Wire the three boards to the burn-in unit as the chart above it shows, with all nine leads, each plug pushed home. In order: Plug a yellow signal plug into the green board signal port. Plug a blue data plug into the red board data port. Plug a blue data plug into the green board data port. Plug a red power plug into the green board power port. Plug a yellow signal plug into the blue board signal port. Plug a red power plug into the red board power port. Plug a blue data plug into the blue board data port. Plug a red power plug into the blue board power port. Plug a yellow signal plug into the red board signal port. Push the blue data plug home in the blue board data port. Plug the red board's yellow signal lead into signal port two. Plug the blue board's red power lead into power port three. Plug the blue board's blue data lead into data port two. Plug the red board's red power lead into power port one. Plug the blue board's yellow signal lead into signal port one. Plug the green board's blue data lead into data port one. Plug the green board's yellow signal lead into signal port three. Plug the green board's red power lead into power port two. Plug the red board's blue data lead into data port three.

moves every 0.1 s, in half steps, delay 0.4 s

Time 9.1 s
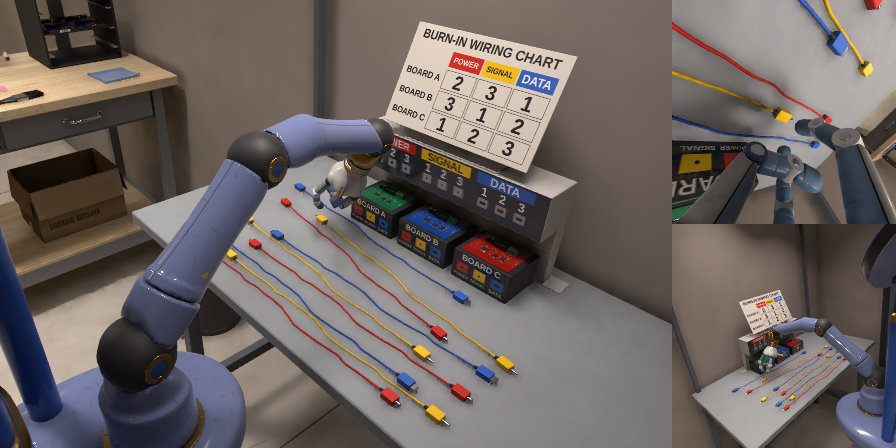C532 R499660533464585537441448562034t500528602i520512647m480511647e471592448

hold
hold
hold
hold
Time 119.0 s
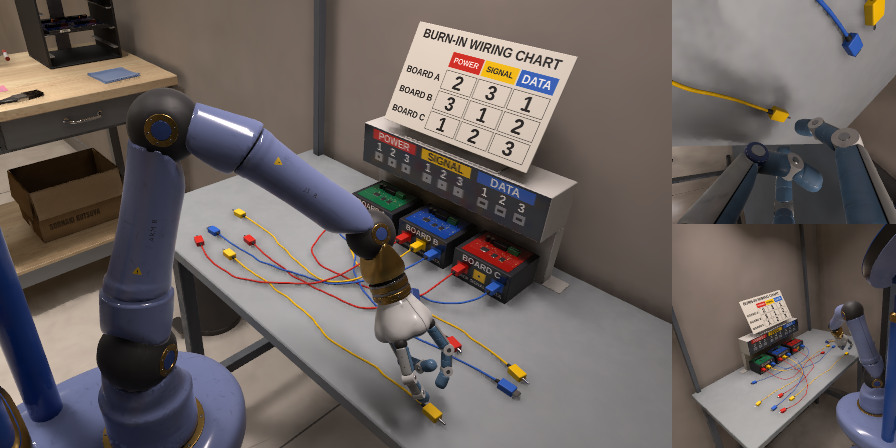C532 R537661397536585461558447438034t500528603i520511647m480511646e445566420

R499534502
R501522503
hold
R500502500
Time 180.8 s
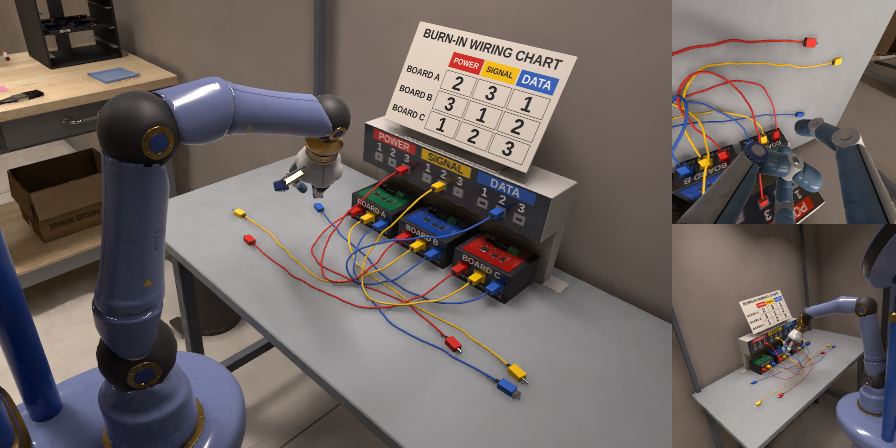C532 R485632498485584552478446581033t500528603i520511646m480512646e440562407

R447576523500470500500
R455572518500474500500
R466558514500478500500
R474542510500484500500
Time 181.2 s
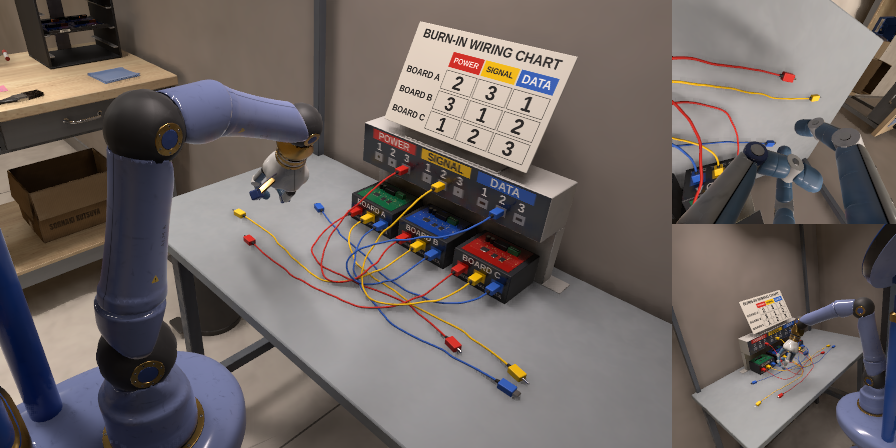C532 R467642505473584546458446573033t500528602i520511646m480512646e444564412

R483526508500490500500
R489516504500494500500
R495508502
hold
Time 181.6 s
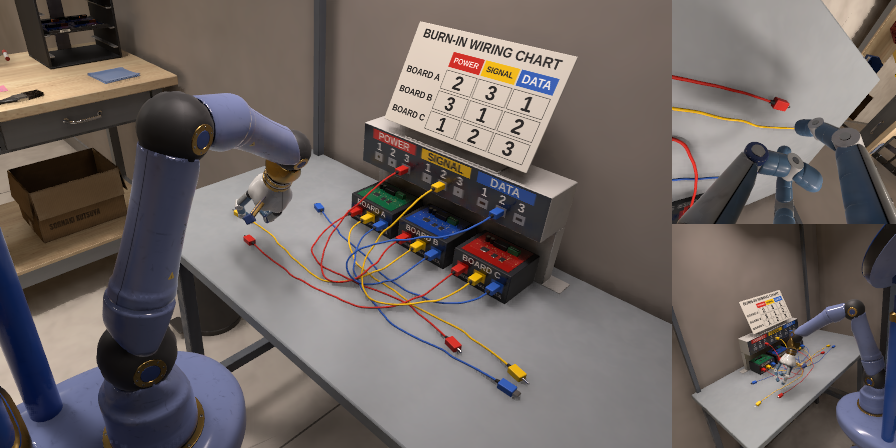C532 R458657509465584540445446564033t500528602i520511646m480512646e451566418

R500500500
hold
hold
hold
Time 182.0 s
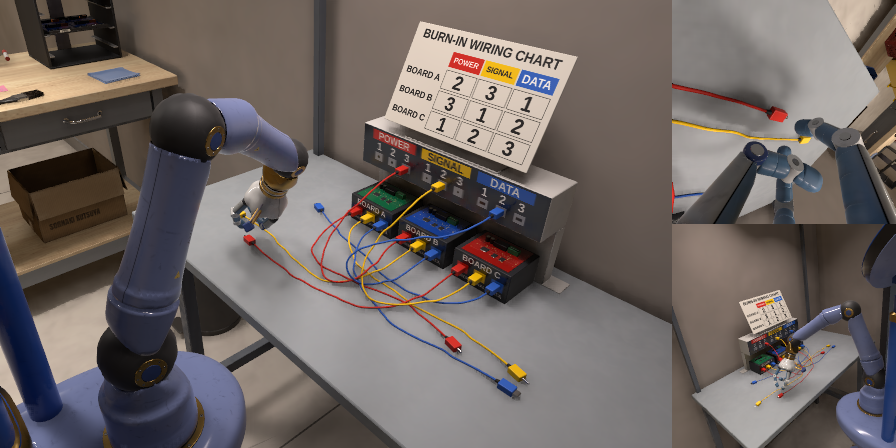C532 R456660509463584539443446562033t500528602i520511646m480512646e452567419

R500508500500502500500
R501520498501504498500
R499534497500508500500
R499542497500510500500
R498540499500508500500
R498528499
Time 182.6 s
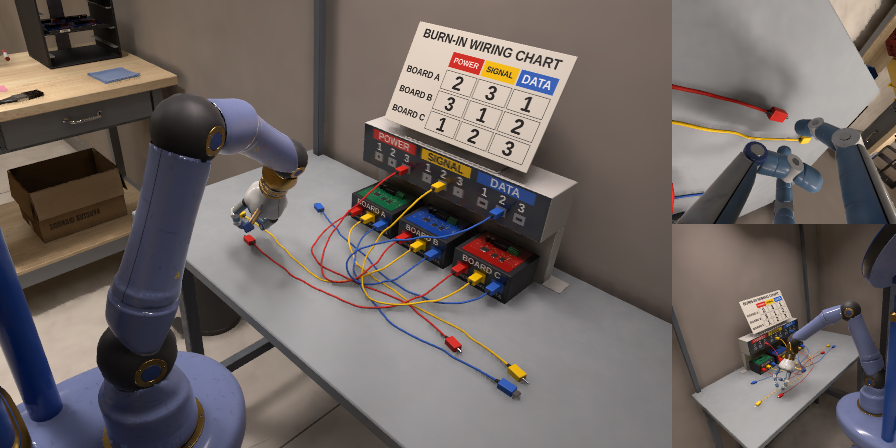C532 R456660510463584539443446562033t500528602i520511646m480512646e452567420

R498518499
R500512500
R500506500
hold
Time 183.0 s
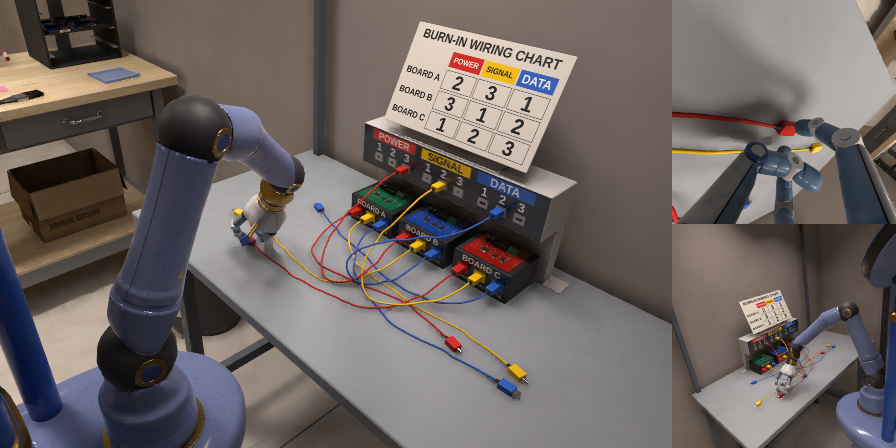C532 R455668509466584541447446565033t500528602i520511646m480512646e454568421

hold
hold
Ri491495499m508495499
Ri486492493m514492493
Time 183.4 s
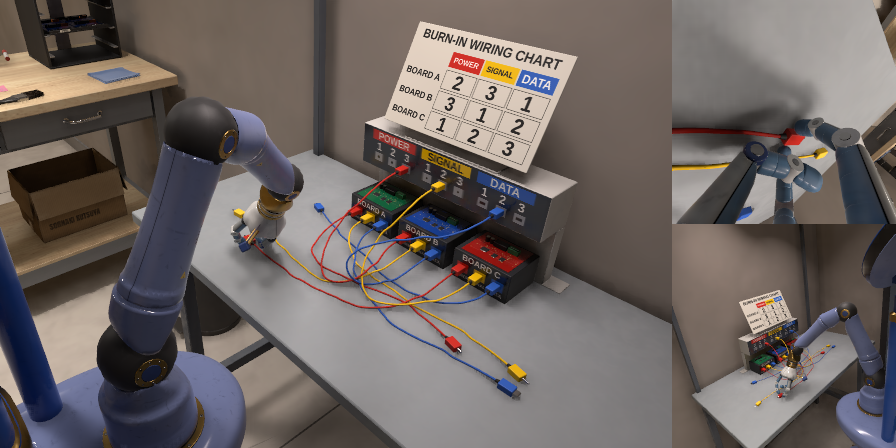C532 R455671509466584542447446566033t500528603i520511646m480512646e455569422

Ri486492493m514492493
Ri486493492m514493492
Ri484496492m515495492
Ri484498492m516497492
Rm516498492
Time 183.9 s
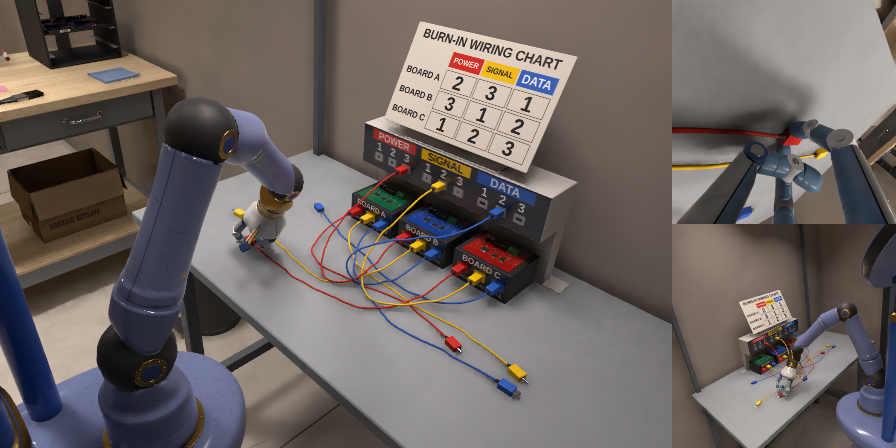C532 R455671509466584542447446566024t500528602i514505644m485506644e455569422

hold
hold
hold
hold
R503492499
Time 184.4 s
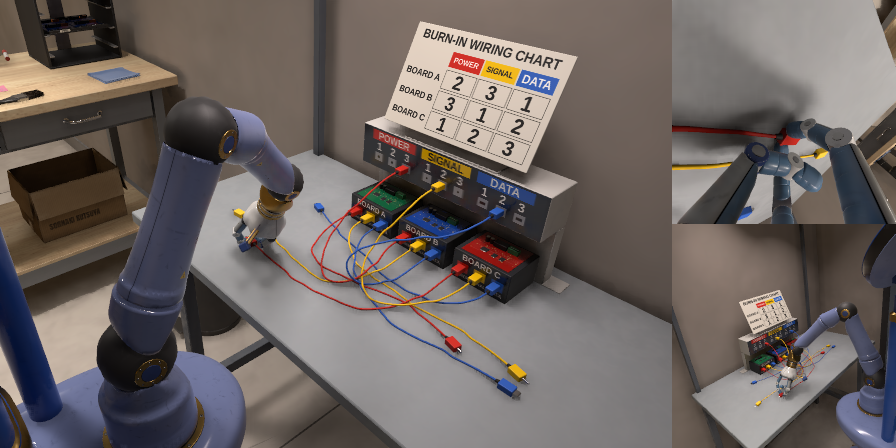C532 R455671509466584542447446566023t500528603i514504643m485504643e455569422

R503478497500502500500
R504454491500510500500
R506432487500518500500
R506418485500526500500
R508412486500534500500
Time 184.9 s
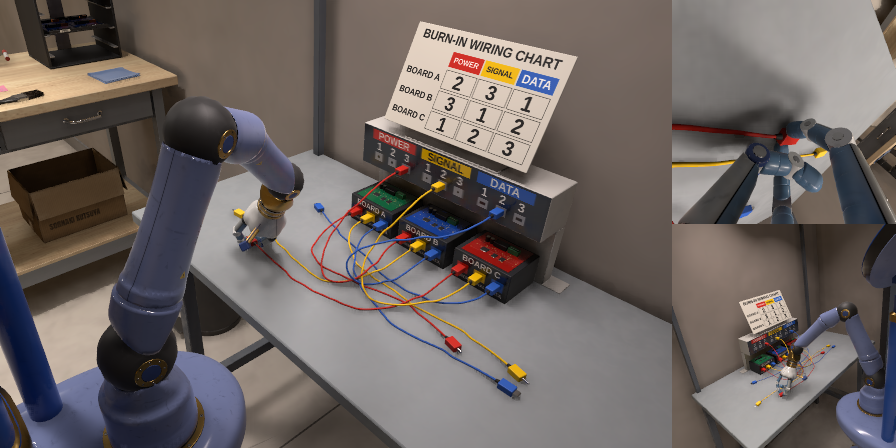C532 R456670509466584542447446566023t500528602i514504643m485504643e455569422

R508412486500538500500
R509416489500538500500
R519424495500538500500
R529434504501538498500
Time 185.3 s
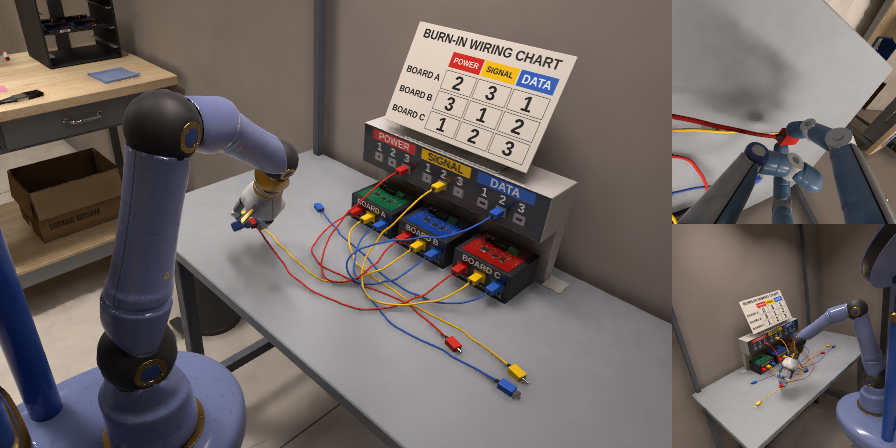C532 R457653506475584547460446575023t500528603i514504643m485504643e442563411

R539446510501536498500
R548456516500536500500
R559468525502538501500
R569478532503538499500
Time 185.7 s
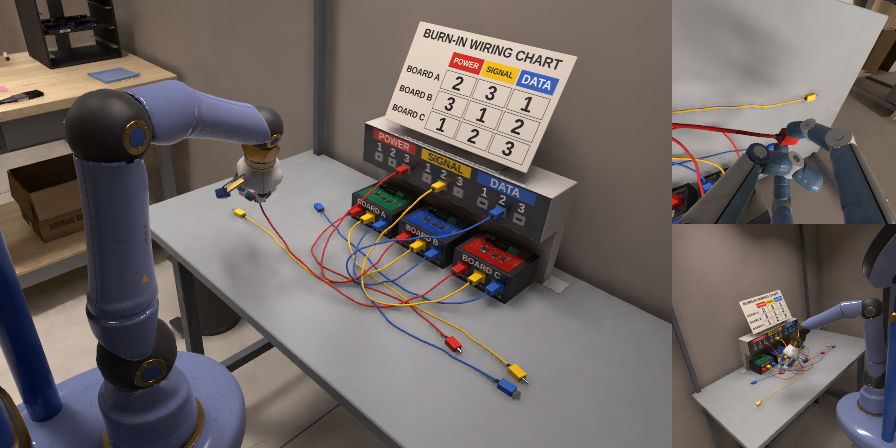C532 R462637505490584553483446583023t500528602i514504643m485504643e431561403

R574484536501538498500
R577486538501538498500
R577490539501538498500
R578490540501538498500
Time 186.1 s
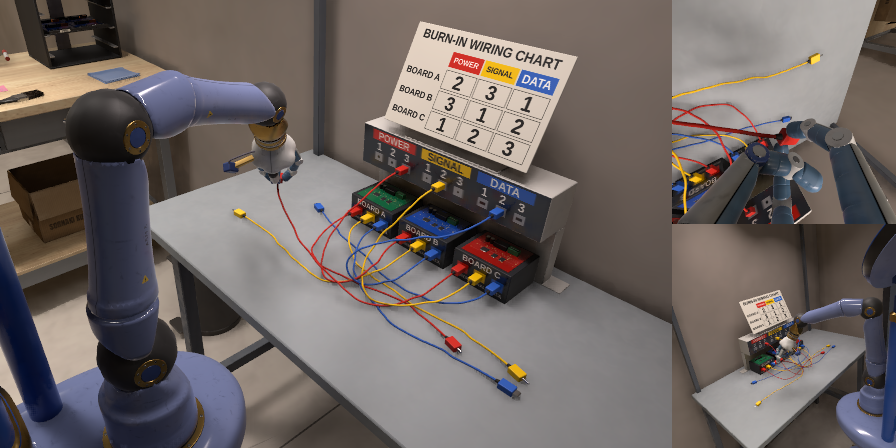C532 R472630509503584554503446584023t500528602i514504643m485504643e433561404

R578492542501538498500
R578498542503538499500
R570506545503538497500
R566514550502538496500
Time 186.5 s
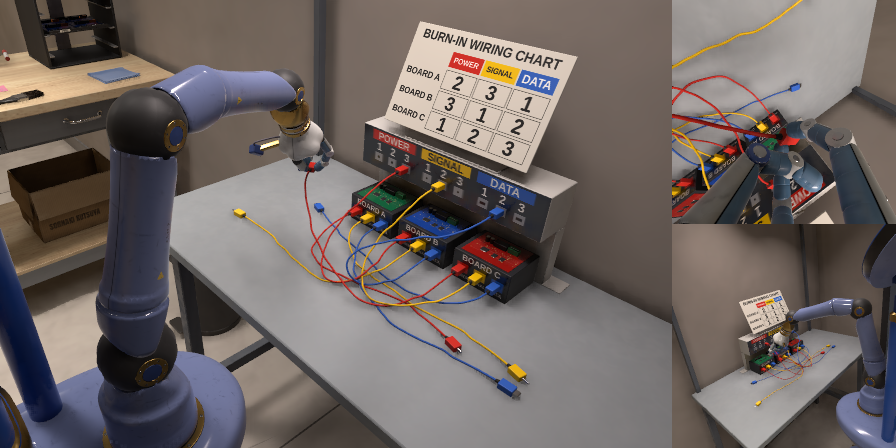C532 R489627517518584551526446580023t500528603i514504643m485504643e442563412

R555522550501532498500
R543524542501528498500
R532520531502522496500
R522516525502514496500
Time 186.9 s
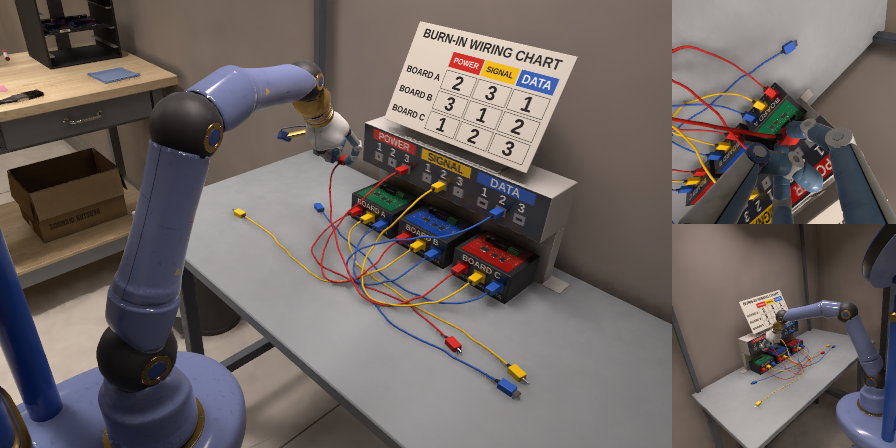C532 R505627526531584544547446570023t500528602i514504643m485504643e450568423

R515510515501508498500
R509508510500506500500
hold
R501502503501502498500
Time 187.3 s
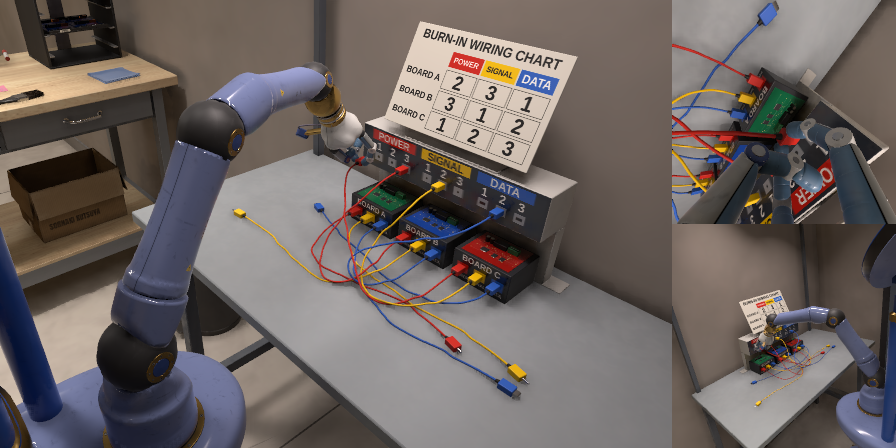C532 R514631534540584537559445560023t500528602i514504643m485504643e455575436

hold
hold
hold
hold
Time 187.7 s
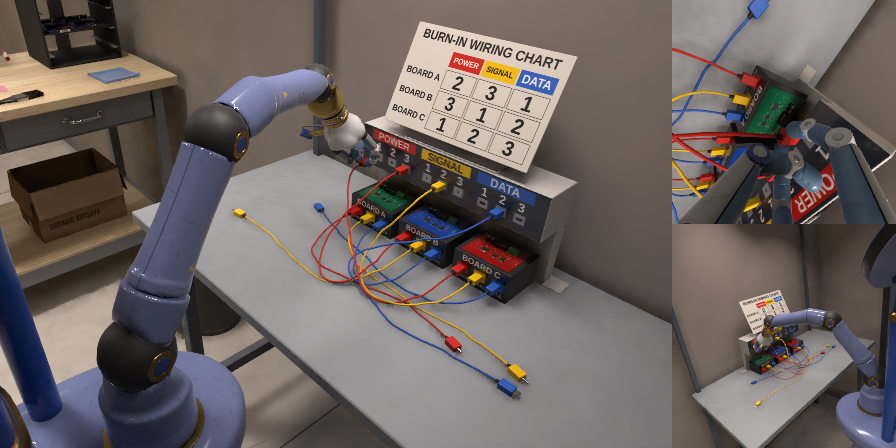C532 R516632536541584536561445557023t500528602i514504643m485504643e456578440

R502498501
R507498505500500504500
R511498509499502506500
R517498512500502504500
R514498513501502503500
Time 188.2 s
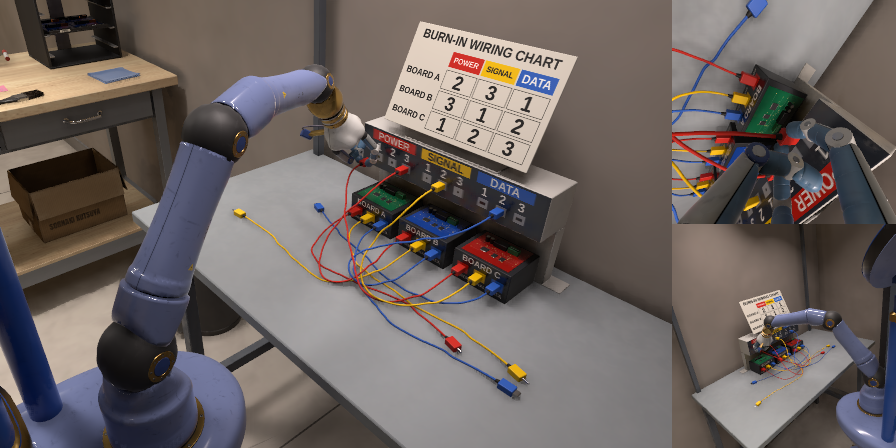C532 R516632536542583536561445557023t500528602i514504643m485504643e456578440

R513498510
R510498511
R512500512
R516500513
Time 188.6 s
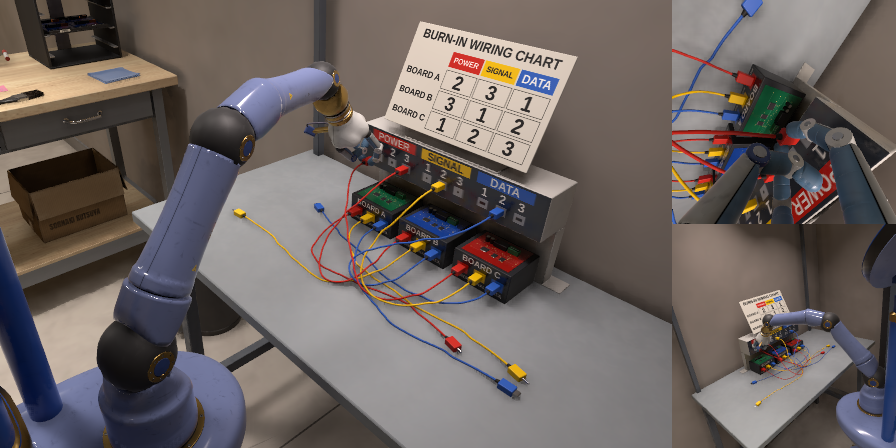C532 R519632538540585536563447556023t500528603i514504643m485504643e459581443

R519502517
R520504519
R521504518
R520504515
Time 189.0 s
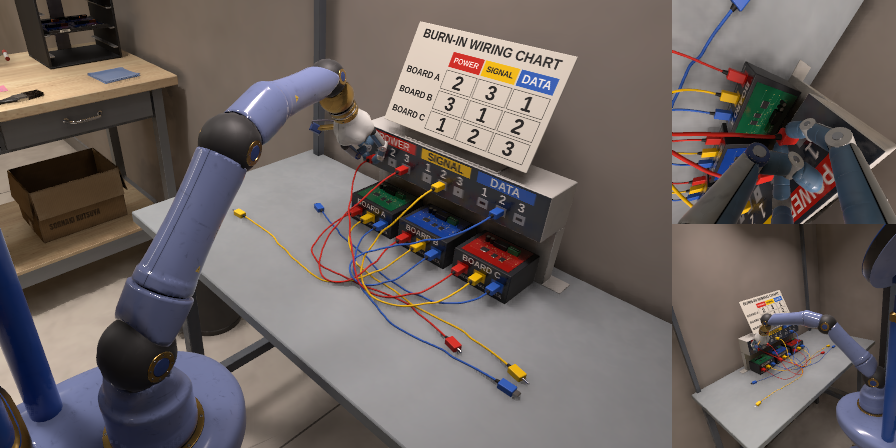C532 R521632541539585536564447556022t500528602i514502642m485503643e461584446

R513504510
hold
hold
R502502501
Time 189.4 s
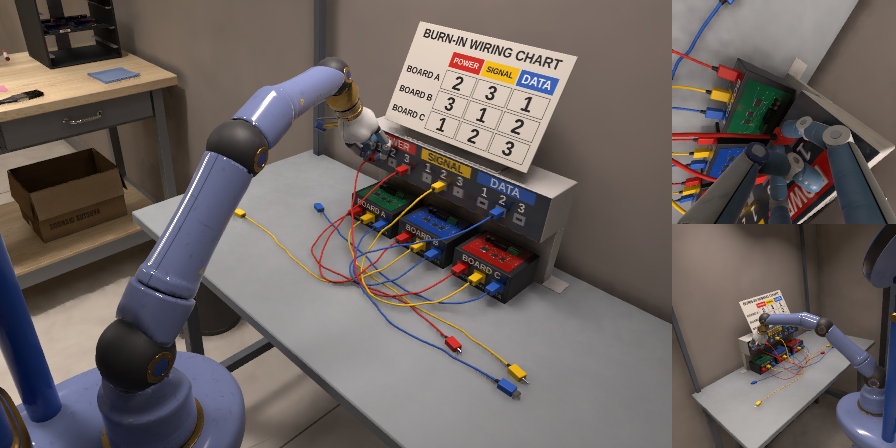C532 R524632543539585536564447556022t500528603i514498641m485499641e463589450

R496502494
R493502491
R493502491
hold
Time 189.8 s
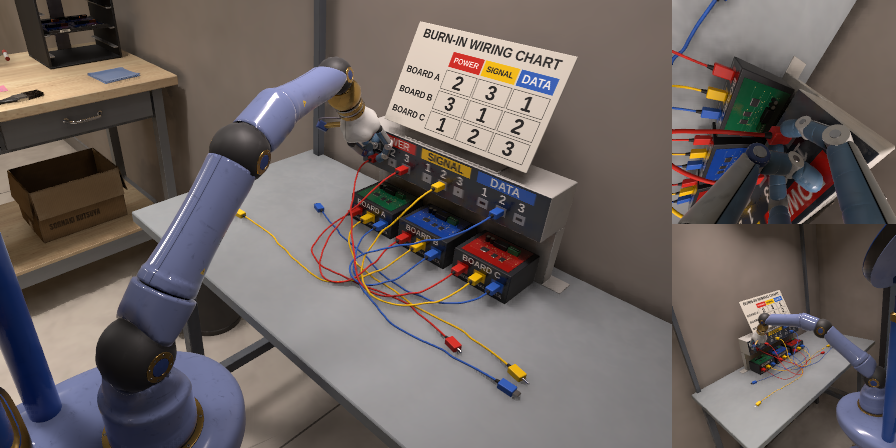C532 R524631544539585536564447556022t500528602i514497640m485498641e463588449

hold
hold
Ri503503499m497503499
Rt500500498i506504499m493504499
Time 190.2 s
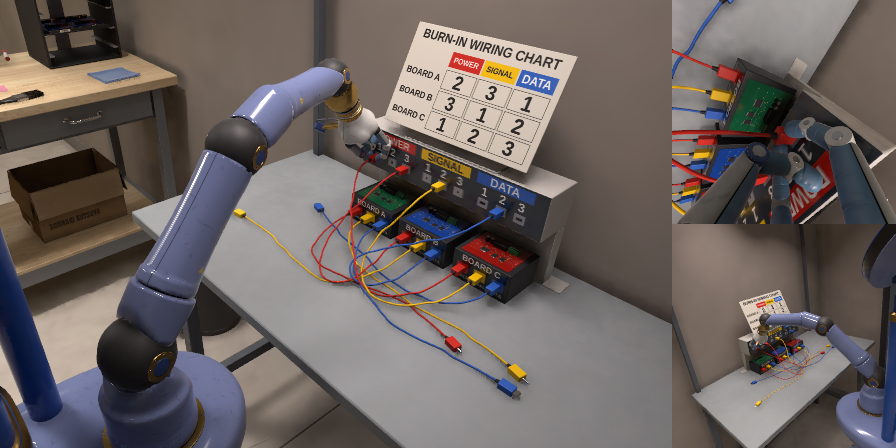C532 R523632542540584536563447556022t500528602i514502643m486503643e462586447

Rt500500497i507504499
Ri507504498m493503498
Ri505504502m495504502
Ri500503503m499503503
Rt500500501i496502503m504501503
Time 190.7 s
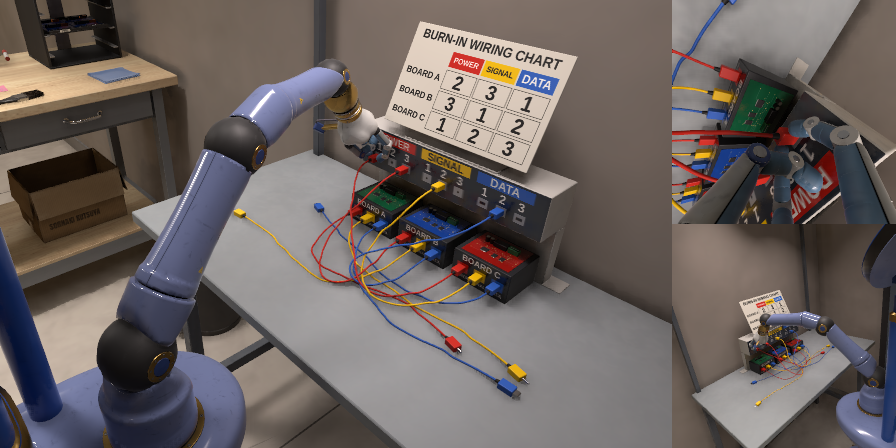C532 R523632542539585536564447556028t500528601i518505642m482507642e462585447

Rt500500502i496501503m504500503
Ri498501502m502501502
Rt500500502
hold
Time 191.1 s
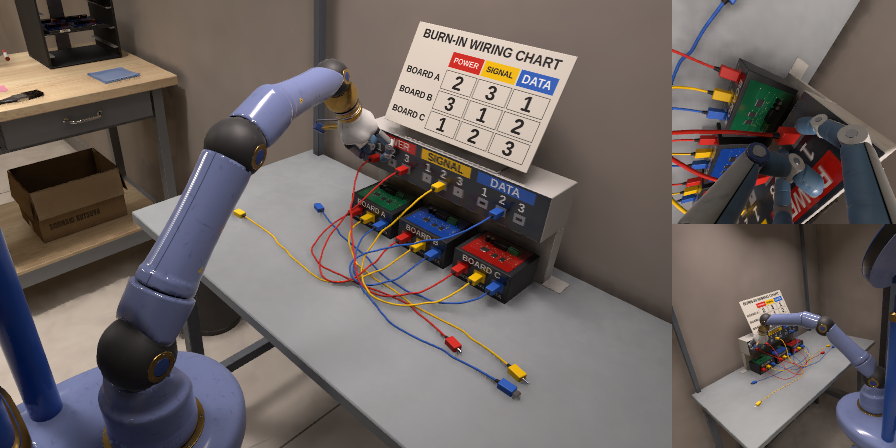C532 R523632542540585536564447556036t500528600i523510644m477511644e462585447

hold
R495492496
R489482491
R479468478500494500500
R469458467499486502500
R459456458499476502500
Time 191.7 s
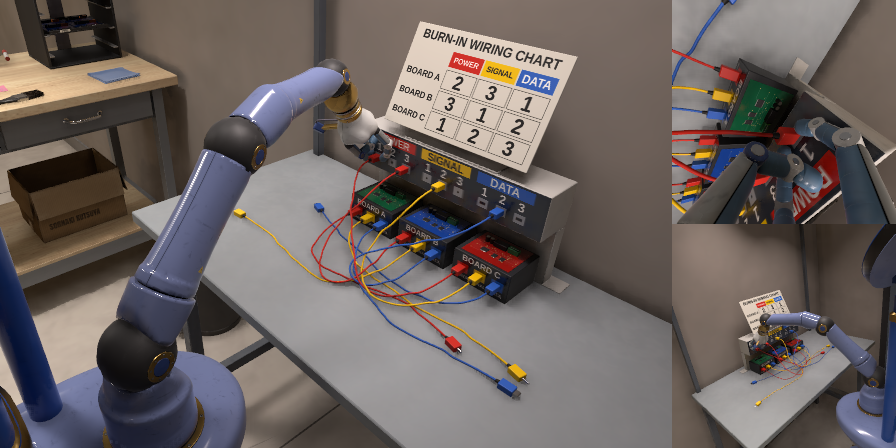C532 R523632542540585536564447556034t500528602i520511646m480512646e462585447

R457462458500468500500
R455472463500464500500
R451484472497462501500
R445498485497462501500
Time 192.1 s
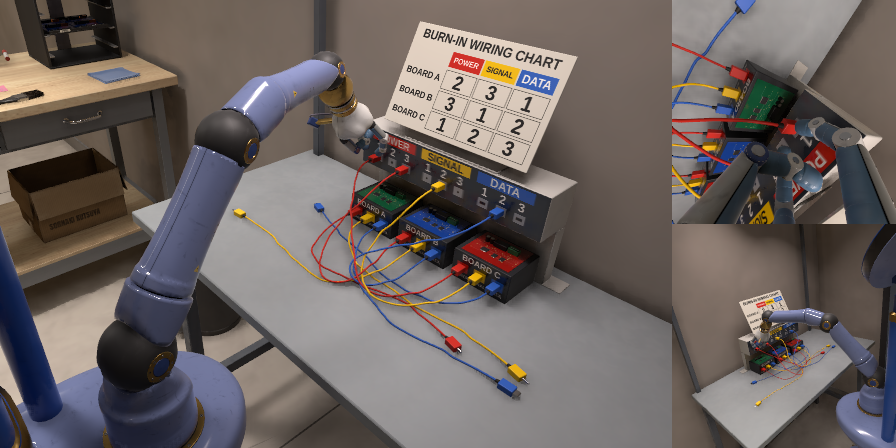C532 R517625537537585539560447560033t500528603i520511646m480512646e458577438

R441508496499462502500
R437516504499462502500
R435520509499462502500
R435522509499462502500
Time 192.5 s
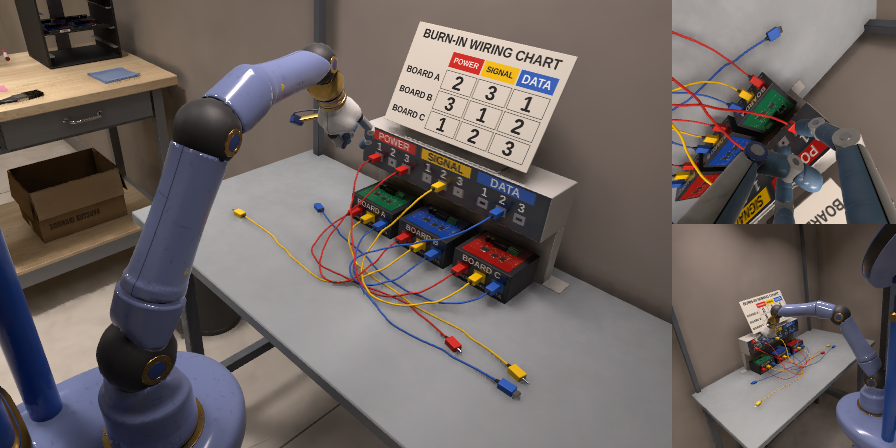C532 R507620530526584547541446574034t500528602i520511646m480512646e455571427

R437520510500462500500e508500491
R437520510500464500500
R437522510499464502500
R436522512499462502500
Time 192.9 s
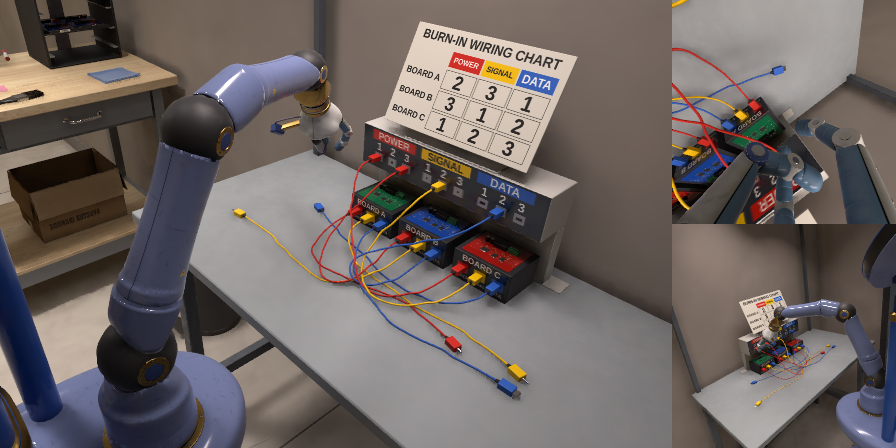C532 R493624531512585552520447582033t500528602i520511646m480512646e454569424

R436522512499462502500
R439526511500462500500
R443530510500462500500
R448536510500464500500
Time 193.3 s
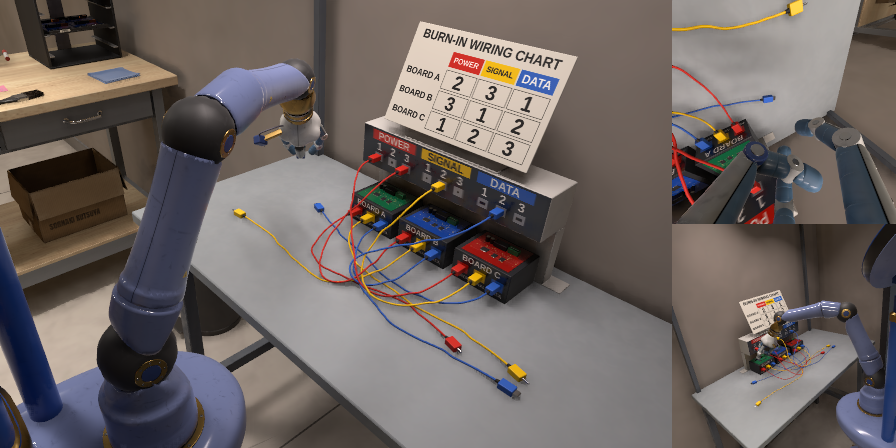C532 R480628533500585553499447585033t500528603i520511646m480512646e455569423

R450540509499464502500
R455546509499462502500
R459552509500462500500
R461558509500462500500
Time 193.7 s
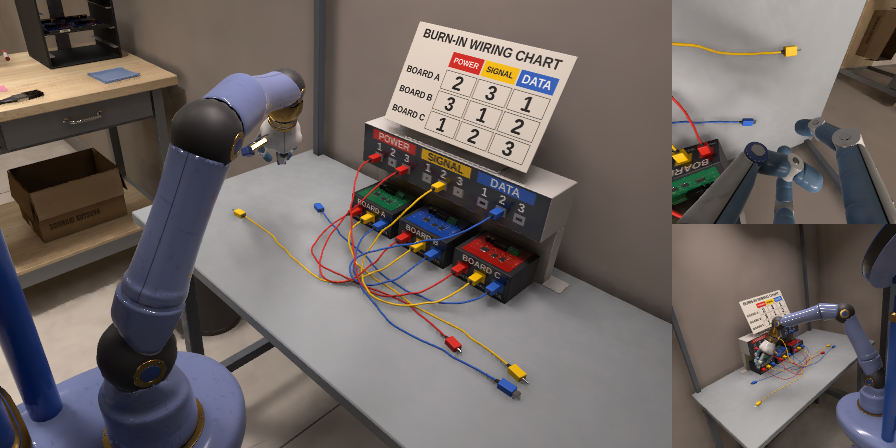C532 R467633535485585551476447581034t500528602i520511646m480512646e457571425

R464558508500464500500
R468556508500466500500
R470550509500470500500
R475540507500476500500
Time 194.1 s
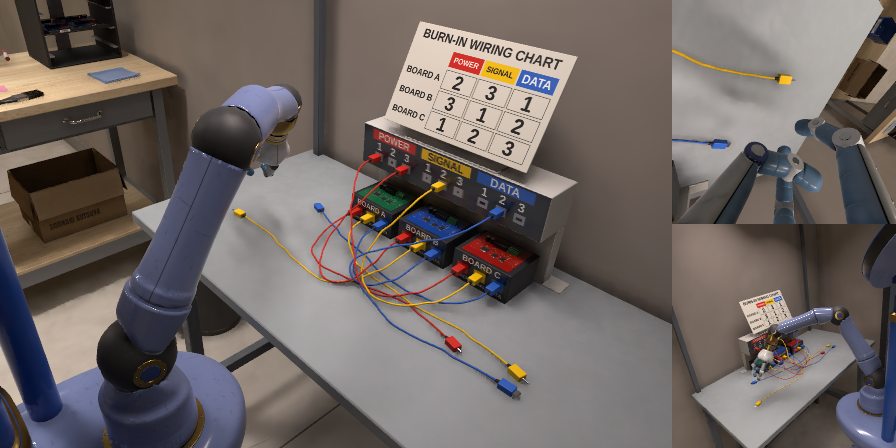C532 R455645537470585543452447570033t500528603i520511646m480512646e465577432

R483528504500482500500
R488518502500488500500
R493512501500494500500
hold
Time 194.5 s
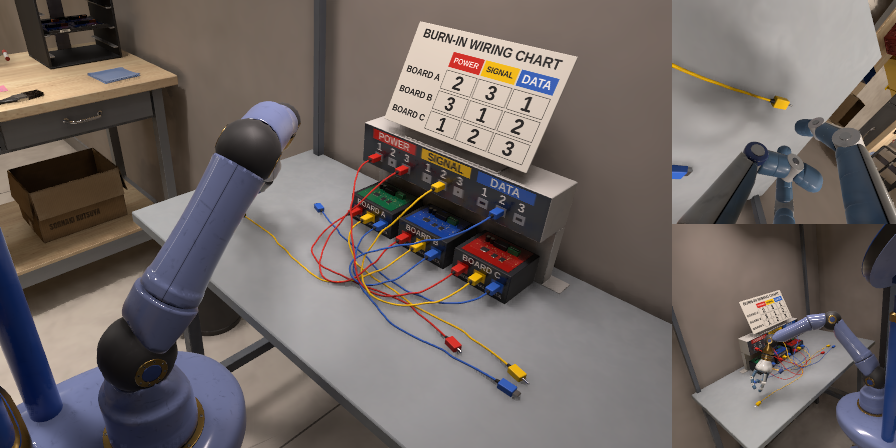C532 R448656539461585535436448557034t500528602i520511646m480512646e470584439

hold
R500500500500500500500
hold
hold
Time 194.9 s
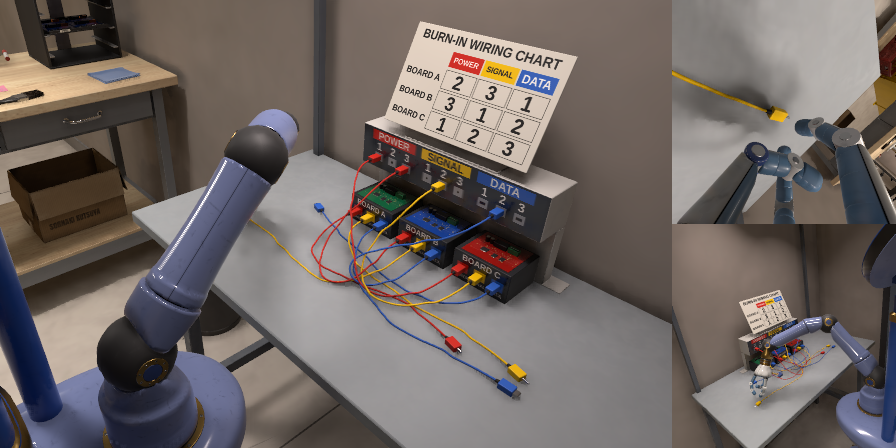C532 R446660539458585532432447552033t500528603i520511646m480512646e471586441

hold
R501514498500504500500
R499530497500508500500
R499542497500510500500
R499546497500508500500
R501536498500506500500
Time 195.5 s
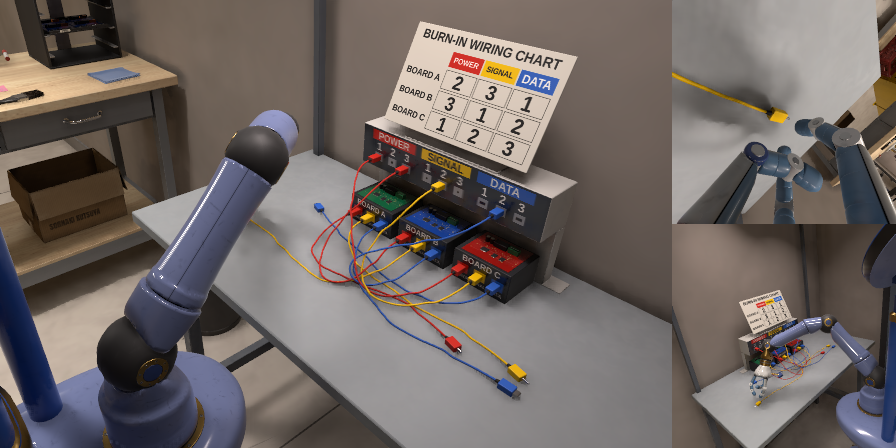C532 R446660539458585532432447552033t500528603i520511646m480512646e471586441

R500522500
hold
R500504500
hold
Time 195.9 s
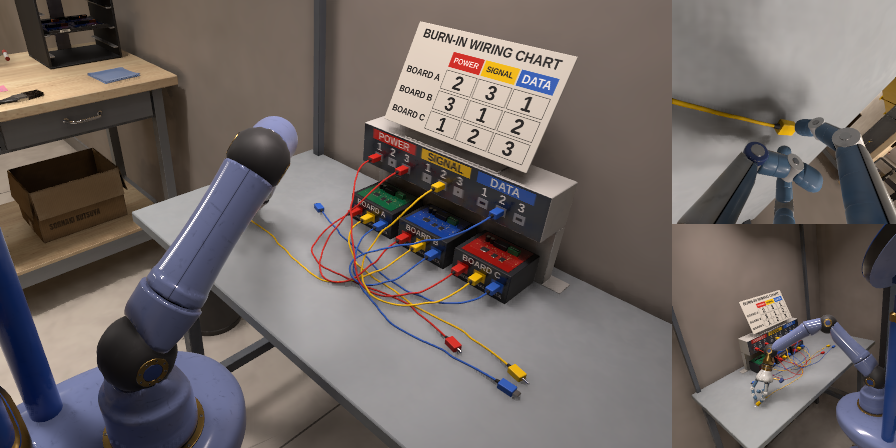C532 R446668539460585534436447556034t500528602i520511646m480512646e472587441

hold
Ri493496501m507496501
Ri486492493m514492493
Ri486492493m514492493
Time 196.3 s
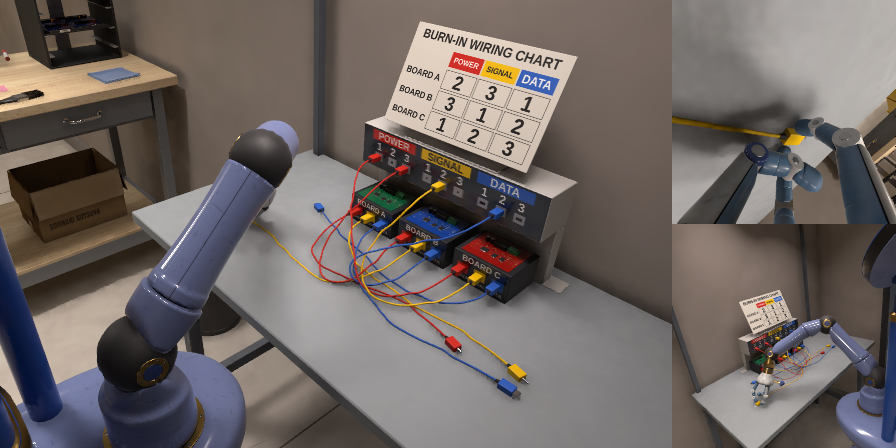C532 R446671539460585534436447556033t500528603i520511646m480512646e472588442

Ri486493492m514492492
Ri484496492m515495492
Ri483498492m516497492
Ri484499492m516499492
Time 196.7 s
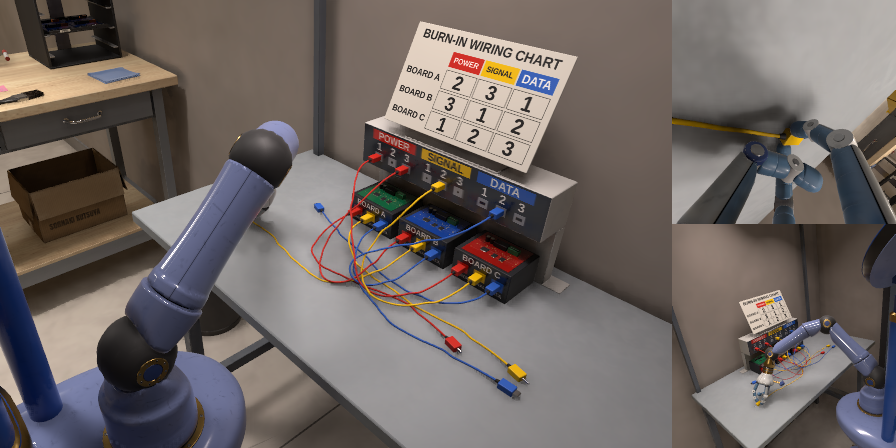C532 R446671539460585535436447556025t500528602i515506645m485507645e472588442

hold
Rt500500498
hold
hold
hold
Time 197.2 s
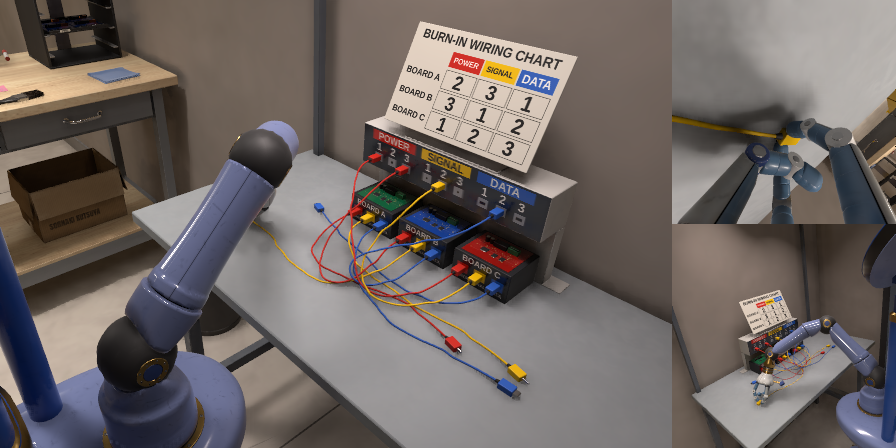C532 R446671539460585535436447556023t500528603i514504644m486504644e472588442

R501490498
R503478497
R507456494500506500500
R508434491500514500500
R508412486500524500500
R509400484502532501500
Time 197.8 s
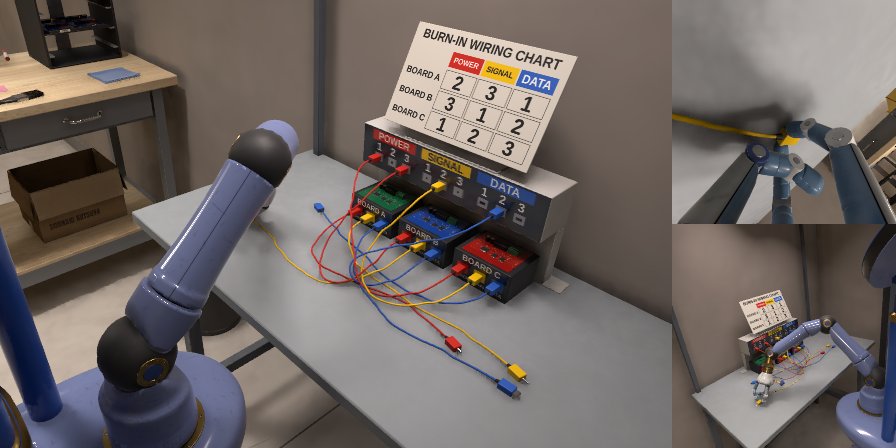C532 R446670539460585534436447556023t500528601i514504644m486504644e472588442

R514400482502536501500
R520406478500536500500
R532420477500536500500
R544434473500536500500
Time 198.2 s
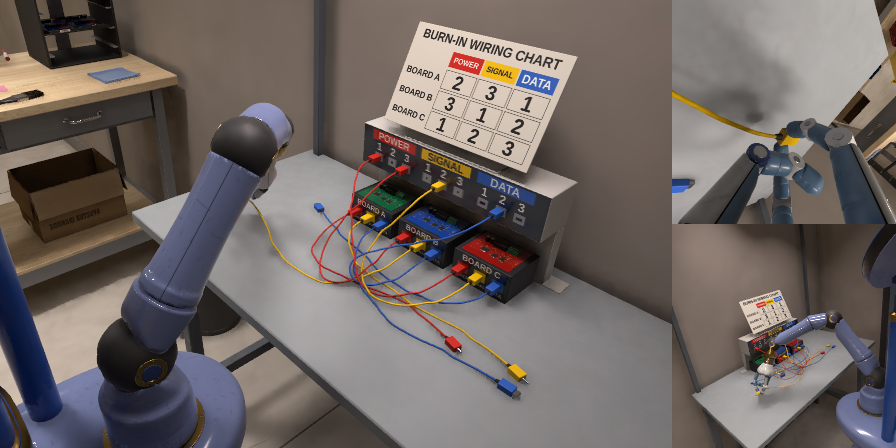C532 R448652536467585541447447566022t500528601i514504644m486504644e465577432

R560450467501536498500
R570466463501536498500
R581478459500536500500
R588486457500536500500
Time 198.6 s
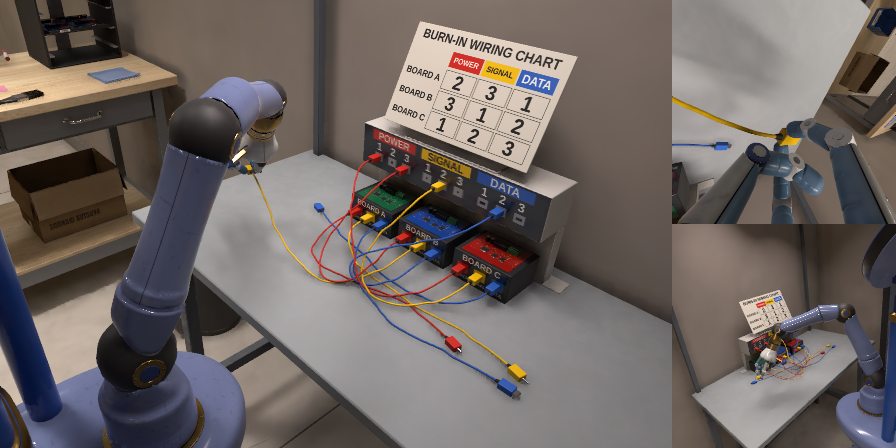C532 R455635532479585549466447578023t500528601i514504644m486504644e454569422

R593492455500536500500
R593494455499536497500
R593492455499536497500
R593492455500536500500
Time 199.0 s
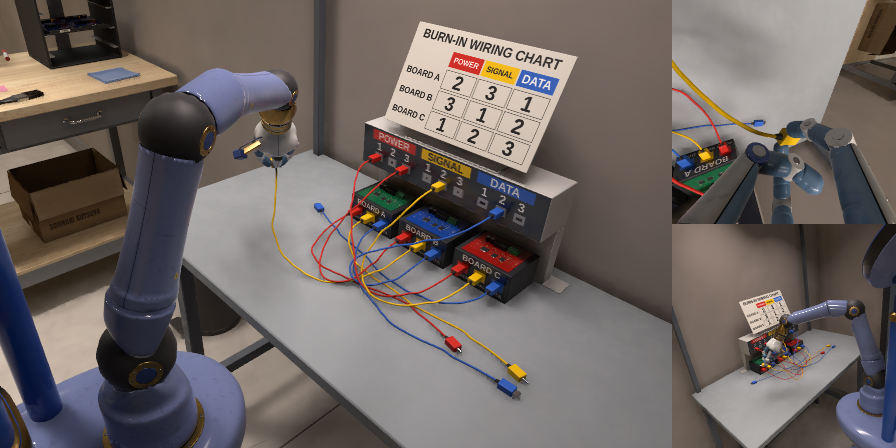C532 R470629524492584553486446583022t500528601i514504644m486504644e450566416

R593492455500538500500
R592492457501538498500
R592492459501536498500
R594492458501536498500
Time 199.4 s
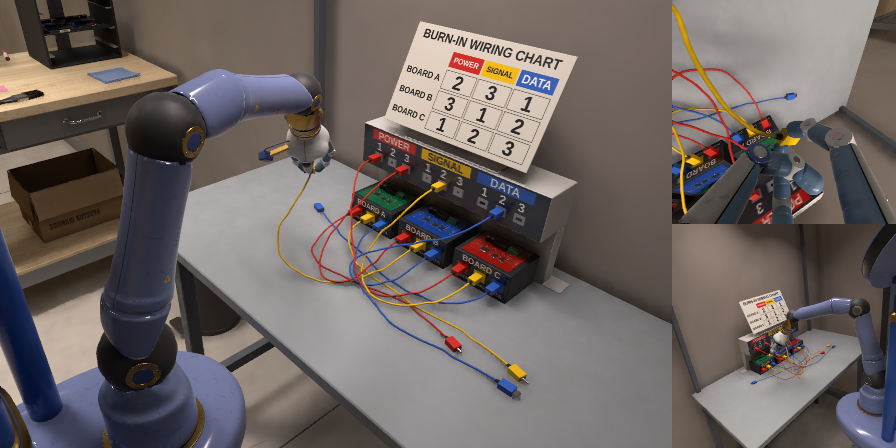C532 R490628515506584553507446584023t500528601i514504644m486504644e447564411

R592496463499538497500
R588498473499538497500
R581508494501536498500
R575518513501534498500
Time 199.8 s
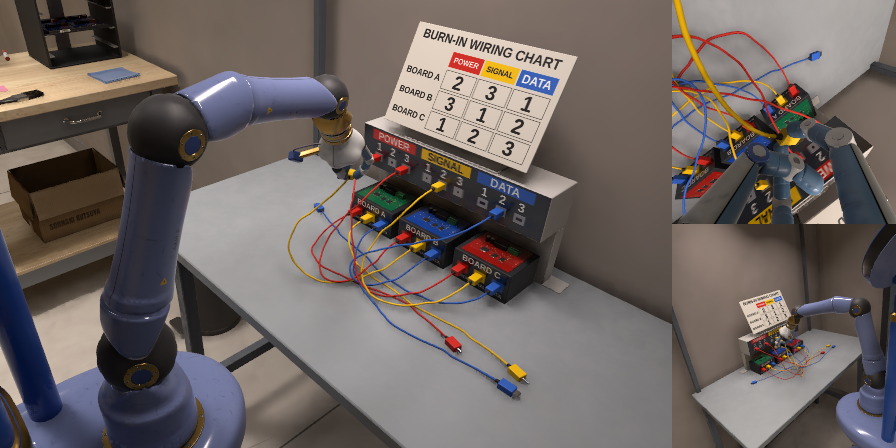C532 R511626506520584550530446579023t500528601i514504644m486504644e448564410

R557522529501528498500
R542522533501522498500
R527518529501516498500
R518514523501512498500
